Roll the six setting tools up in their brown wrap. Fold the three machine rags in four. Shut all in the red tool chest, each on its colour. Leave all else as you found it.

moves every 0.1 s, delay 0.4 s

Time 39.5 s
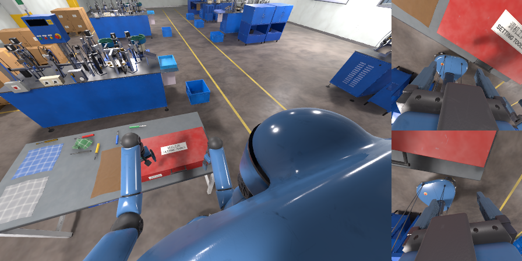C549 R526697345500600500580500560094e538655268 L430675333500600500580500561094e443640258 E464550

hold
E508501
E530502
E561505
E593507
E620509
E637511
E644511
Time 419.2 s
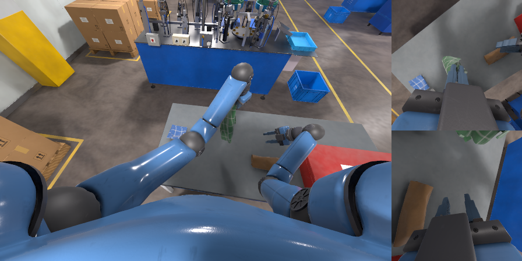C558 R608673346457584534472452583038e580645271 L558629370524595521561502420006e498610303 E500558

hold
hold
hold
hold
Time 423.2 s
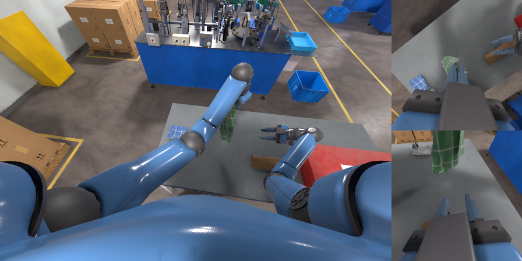C558 R599670352427558537532480593036e585643274 L558629370524595521561502420006e498610303 E500558

R478492512501500514500
R473492514504501513500
R472491515505502512500
R473491515504504511500 L499499500
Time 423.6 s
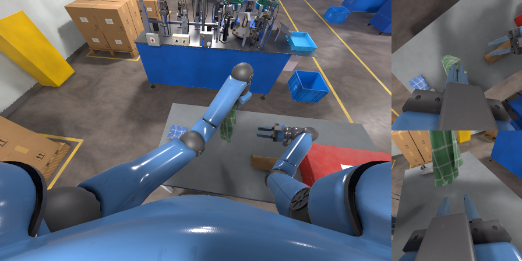C558 R594668355417544535537497593036e586641276 L558629370524595521561502420006e498610303 E500558

R478493512503503509500
R485495508503502506500
R493496504
hold
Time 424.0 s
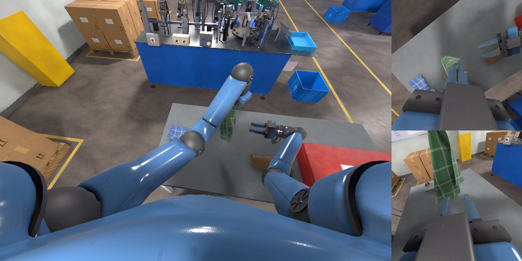C558 R582664361411525538540500592036e584641278 L558629370524595521561502420006e498610303 E500558

hold
hold
hold
R500500500
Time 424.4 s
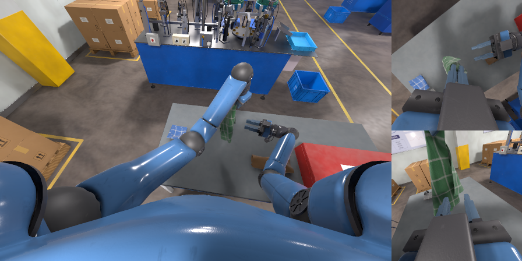C558 R576662364411517541542500591036e580643277 L558629370524595521561502420006e498610303 E500558

hold
hold
hold
hold
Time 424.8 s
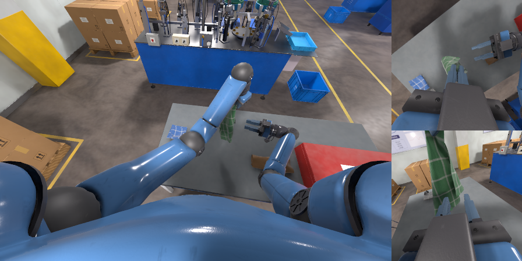C558 R577662364411517541542500591036e580643277 L558629370524595521561502420006e498610303 E500558

R495500502
R490501504500501500503
R486503505
R484504506
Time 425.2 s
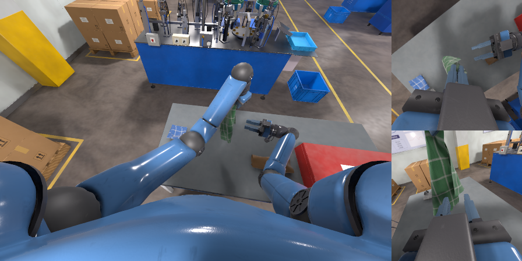C558 R577662364411517541542500591036e580643277 L558629370524595521561502420006e498610303 E500558

R483504507500500500495
R483503507500500500494
R483504507
R483505507
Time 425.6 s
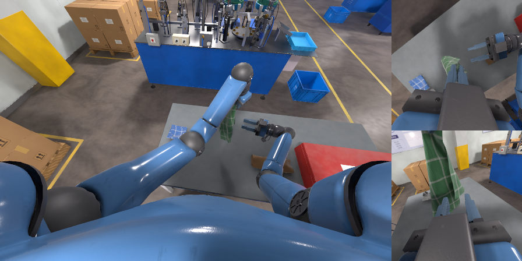C558 R572663366411517542543500590039e579644277 L558629370524595521561502420006e498610303 E500558

R484504506
R486503505
R489502504
R493501503
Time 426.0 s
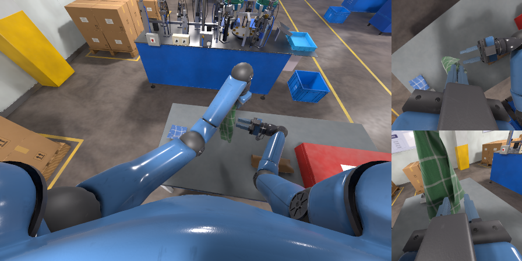C558 R564665369411517542543500590033e576644277 L558629370524595521561502420006e498610303 E500558

R496500501
hold
hold
hold
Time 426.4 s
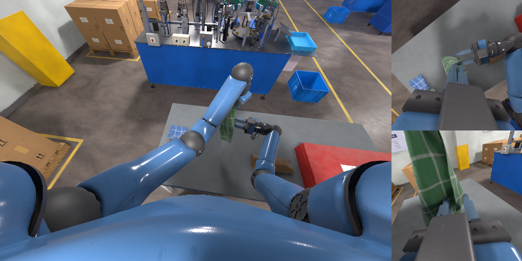C558 R559667372411517542543500590033e573645277 L558629370524595521561502420006e498610303 E500558

R500500500500500500467
hold
hold
hold
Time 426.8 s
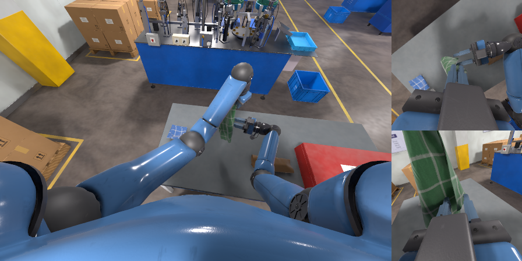C558 R558667372411517542543500590033e573645277 L558629370524595521561502420006e498610303 E500558

hold
hold
hold
hold
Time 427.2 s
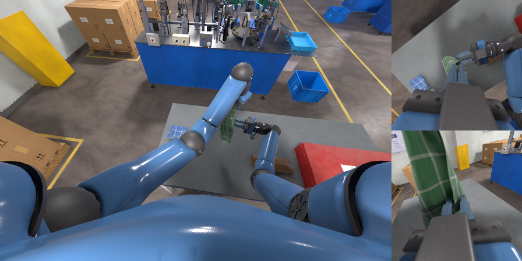C558 R558667372411517542543500590013e573645277 L558629370524595521561502420006e498610303 E500558

hold
hold
hold
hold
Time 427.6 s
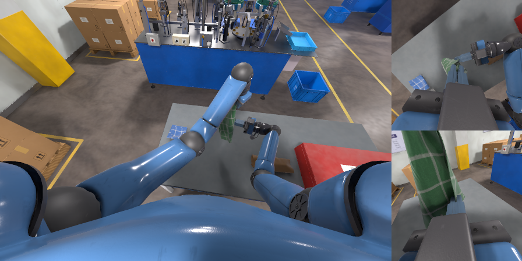C558 R558667372411517542543500590002e573645277 L558629370524595521561502420006e498610303 E500558

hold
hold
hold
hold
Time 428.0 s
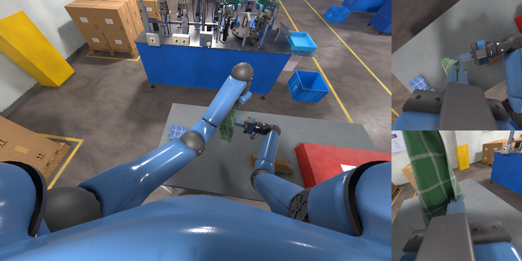C558 R558667372411517542543500590002e573645277 L558629370524595521561502420006e498610303 E500558

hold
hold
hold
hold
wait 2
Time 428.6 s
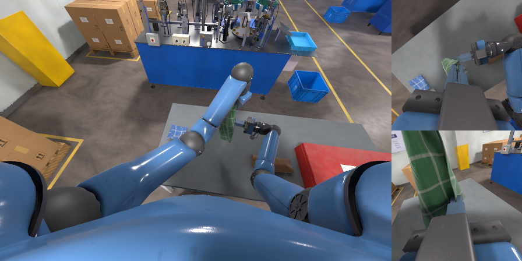C558 R558667372411517542543500590002e573645277 L558629370524595521561502420006e498610303 E500558

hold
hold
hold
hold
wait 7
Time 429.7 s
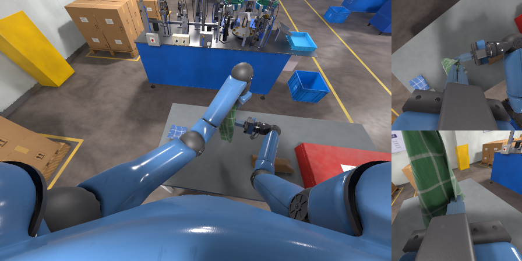C558 R558667372411517542543500590002e573645277 L558629370524595521561502420006e498610303 E500558

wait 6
R502499499500500499500 L497500500501504501500
R504499499499499497500 L494500501502508501500
R505499499498498496500 L492500502503511501500
R505498500498498495500 L490501502504513502500
R506498500498497494500 L490502501505513502500
R506497499497497494500 L490502501505514502500
R506497499497498494500 L491501502504514502500
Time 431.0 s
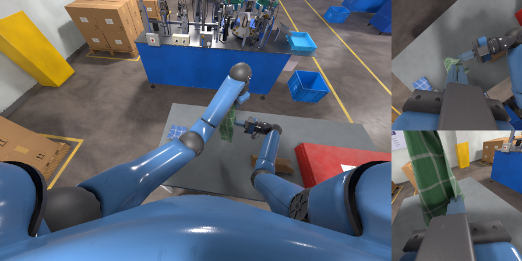C558 R559667372411520541542500591002e573644278 L556629371524595521554505416006e497610303 E500558

R506497499498497494500 L491501502504514502500
R506496499498497494500 L491501501504513502500
R505496499498498494500 L491501501504513502500
R505496500498498495500 L491502502504514502500
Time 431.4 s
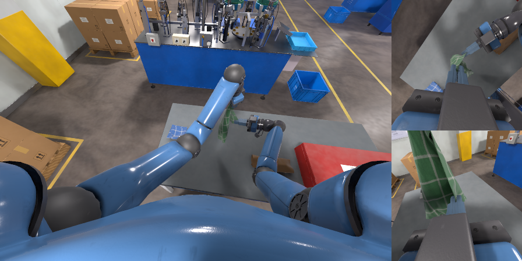C558 R562666372412530537538500592002e575643280 L552630371526594522534512407006e494614303 E500558

R504496500497497495500 L491503502505514502500
R504496500497498494500 L492503502505514502500
R505495500498499494500 L492502501504514502500
R505494499498499494500 L492502501504513503500
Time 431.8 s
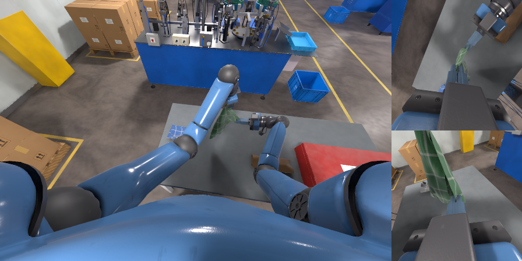C558 R564664371414539533535499594002e576642282 L548631372528594522514519403006e491616303 E500558

R504493499498499494500 L492502502504513503500
R504493500498499494500 L493502502505514502500
R504494500498499494500 L493503502505514502500
R504493500498499494500 L493503502504513503500
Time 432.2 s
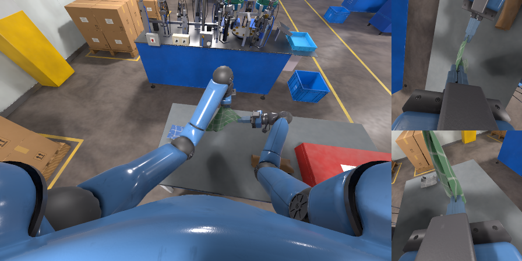C558 R567662371417547529533500594002e577641284 L544632373530593522492526404006e488618303 E500558

R503493500498499494500 L492504502504513503500
R503493499498499494500 L493504501505514503500
R503492499498499495500 L493504501505514503500
R503492500498499495500 L493503501504513503500
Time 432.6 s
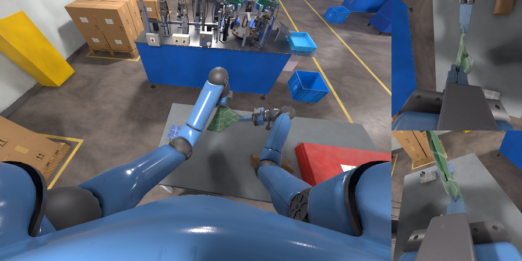C558 R569660371421556526532500595002e578640286 L541634374531592523471532410006e486620303 E500558

R502493500499499494500 L494503501504513502500
R501493500502499493500 L494504501505514502500
R501494500504499492500 L494504501505513503500
R501493500505499491500 L494504501505513503500
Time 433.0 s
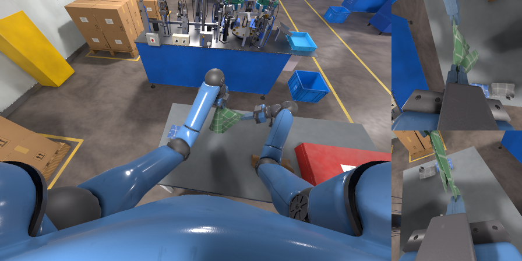C558 R570656371426563523530500595002e578638288 L538636374531592522451536420006e484622302 E500558

R501492500505499491500 L494504501505513503500
R501492500505499491500 L494504501505513503500
R502493500506499491500 L494504501505514503500
R503493500506499491500 L495505501505514504500
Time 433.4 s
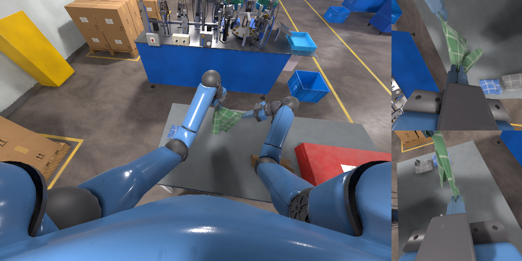C558 R571653371434571525529493595002e577638289 L536637375532592522434539435006e482623302 E500558

R503492500506499491500 L495506501505513504500
R502492499506498490500 L494506501504513503500
R502491499505498490500 L494506501504513503500
R503491500505499492500 L494505501505512503500
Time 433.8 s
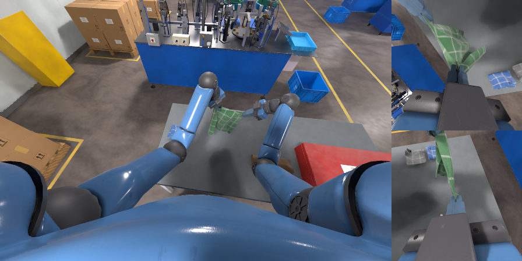C558 R571650372444577530526481595002e575639288 L533640375533592522421540454006e480625301 E500558

R504492500505499493500 L494505500504510503500
R503494500504499494500 L495504500503508503500
R502496500502500495500 L496503501502506503500
R502498500501500498500 L497503501
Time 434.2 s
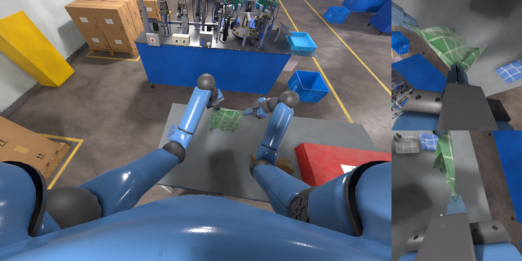C558 R571646372454581536520470593002e573640287 L532642376534592522412539474006e478626301 E500558

hold
hold
R503499499
L497500500
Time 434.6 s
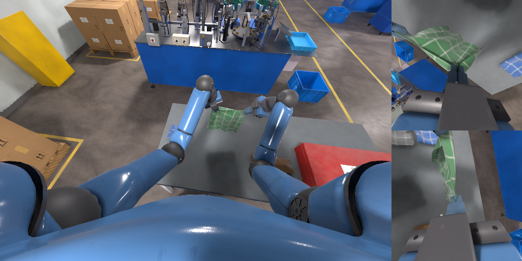C558 R572644372461583539516464592002e572640287 L531644376534592522408537486006e478627300 E500558

hold
hold
hold
hold
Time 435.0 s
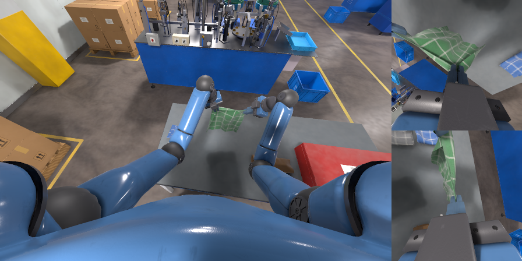C558 R572644372460583539516464592002e571641287 L531644376534592522408537486006e478627300 E500558

hold
hold
hold
hold
